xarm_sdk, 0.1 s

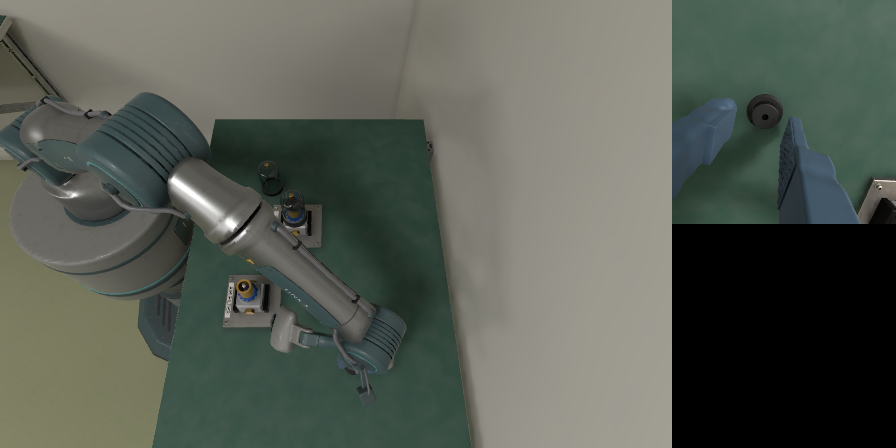R 514 -429 896, -12 4 -99, -95 27 13, 43. Base. Camera 474 -535 1695, 8 46 -89, 99 -15 0
arm.set_servo_cartesian([514.3, -428.7, 895.8, 172.6, 0.0, -105.7])
arm.set_gripper_position(405)
base.move(0.0, 0.0, 0.0)

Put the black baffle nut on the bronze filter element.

arm.set_servo_cartesian([514.1, -429.6, 894.7, 172.6, 0.0, -105.8])
base.move(0.1, 0.1, 0.0)
